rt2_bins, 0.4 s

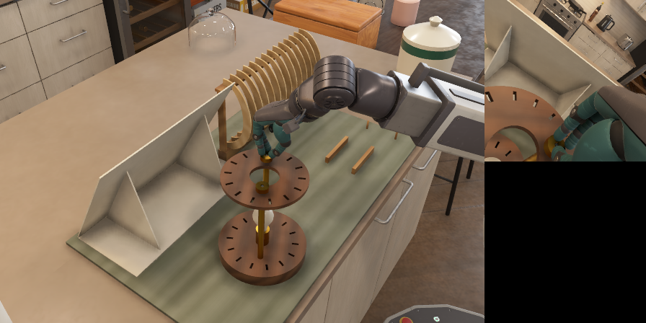R 609 191 1179, 3 0 -100, 92 -39 3, 6, tips 17 40 118, 23 62 122, 5 61 120, -8 29 64, -17 31 56. Base. Camera 390 914 1776, 28 -72 -64, -94 -35 -1

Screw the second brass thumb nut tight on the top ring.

0 128 128 128 128 127 126 254 128 126 128 129 132 130 127 130 129 128 128 128 128 128 128 128 128 128
